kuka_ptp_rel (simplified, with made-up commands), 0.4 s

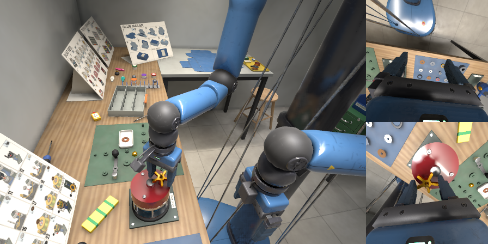R joints -43 2 99 0 -101 170, 349 31 147, 0 -1 -100, 79 -61 0, 54. L joints -10 -47 141 0 -94 10, 159 201 192, 0 0 -100, 0 100 0, 94. Torso joints 845. Base. Camera 407 399 645, -22 -76 -61, -97 21 9

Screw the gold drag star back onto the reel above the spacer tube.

R: PTP_REL {A1 -0.04, A2 -0.25, A3 0.32, A4 -0.02, A5 0.08, A6 -0.29}
R: GRIP(69.6)
L: PTP_REL {A1 -0.65, A2 -0.19, A3 0.10, A4 -0.04, A5 0.15, A6 0.64}
